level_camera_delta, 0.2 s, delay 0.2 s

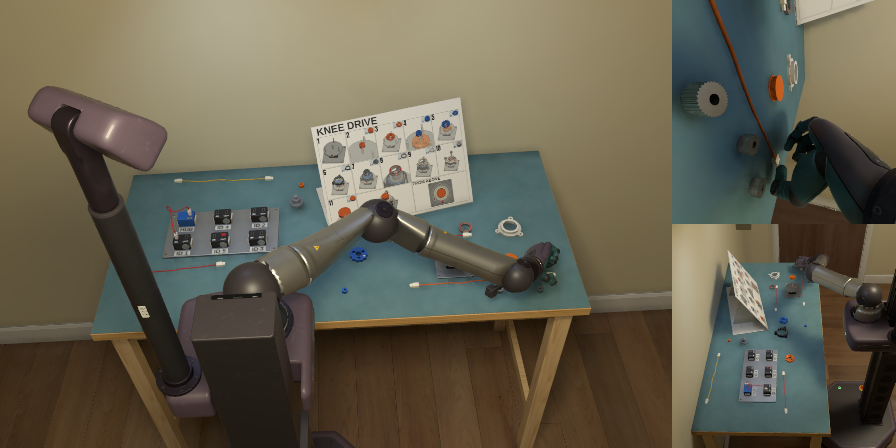R 467 1417 1149, 72 69 7, -4 -7 100, 12, tips 17 28 106, 18 67 108, 6 43 74, -10 40 66, -22 39 60. Base. Camera 1429, -5 72 69, 100 7 0

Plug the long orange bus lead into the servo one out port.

R500513499500500500499t500500500i500500500m500500500r500500499l500500499 B500500500
